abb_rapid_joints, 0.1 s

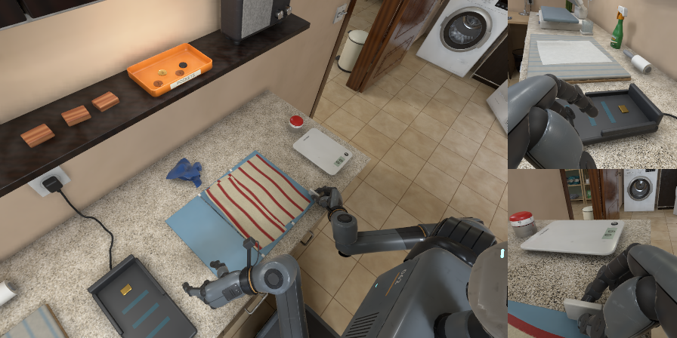R joints -24 52 -36 129 -34 -86 159, 399 -340 22, 69 -4 -72, 0 -100 6, 0, tips 17 35 122, 24 55 123, 6 44 69, -13 40 61. L joints -8 1 -41 123 -63 -100 121, 456 169 141, 70 4 -71, 1 -100 -5, 46, tips 17 -3 123, 27 -89 125, 6 -44 75, -13 -40 66. Torso joints 716. Camera 286 251 901, 33 -47 -82, -73 -68 9
T_ROB_R: MoveAbsJ [-23.8,52.2,-35.5,129.1,-34.1,-86.4,158.9], vmax, fine, tool0;
T_ROB_R: g_MoveTo 0.0;
T_ROB_R: Set_thumb [17.2,35.4,122.2];
T_ROB_R: Set_index [24.3,55.5,122.8];
T_ROB_R: Set_middle [5.6,44.1,69.1];
T_ROB_R: Set_ring [-13.2,40.3,60.7];
T_ROB_L: MoveAbsJ [-7.6,0.6,-40.7,122.8,-62.9,-100.2,120.7], vmax, fine, tool0;
T_ROB_L: g_MoveTo 46.4;
T_ROB_L: Set_thumb [16.8,-3.3,123.5];
T_ROB_L: Set_index [27.4,-88.8,125.1];
T_ROB_L: Set_middle [5.6,-43.5,74.8];
T_ROB_L: Set_ring [-13.1,-39.9,66.3];
Set_torso [716.2];

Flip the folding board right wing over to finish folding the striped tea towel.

T_ROB_R: MoveAbsJ [-23.8,52.3,-35.5,129.1,-34.1,-86.3,159.0], vmax, fine, tool0;
T_ROB_R: Set_thumb [18.1,47.3,118.3];
T_ROB_R: Set_index [23.3,45.4,119.0];
T_ROB_R: Set_middle [5.6,44.1,65.6];
T_ROB_R: Set_ring [-13.2,41.4,57.2];
T_ROB_L: g_MoveTo 46.7;
T_ROB_L: Set_thumb [16.9,-3.0,123.4];
T_ROB_L: Set_index [27.2,-89.1,125.1];
T_ROB_L: Set_middle [5.6,-43.5,74.9];
T_ROB_L: Set_ring [-13.3,-40.0,66.0];
